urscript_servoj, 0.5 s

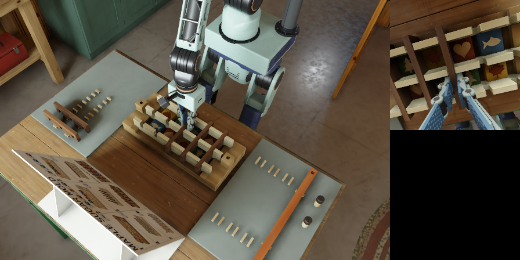R joints 0 24 11 124 -7 31 16, 421 66 77, 2 1 -100, 0 -100 -1, 11. Torso joints 405. Base. Camera 935 483 999, -46 -34 -82, -61 79 1
servoj([0.0076, 0.4200, 0.1914, 2.1696, -0.1300, 0.5415, 0.2742])
rq_move(235)
set_torso([0.405])
set_base([0.000, 0.000, 0.0000])

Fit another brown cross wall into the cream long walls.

servoj([0.0077, 0.4184, 0.1917, 2.1698, -0.1297, 0.5425, 0.2740])
rq_move(204)
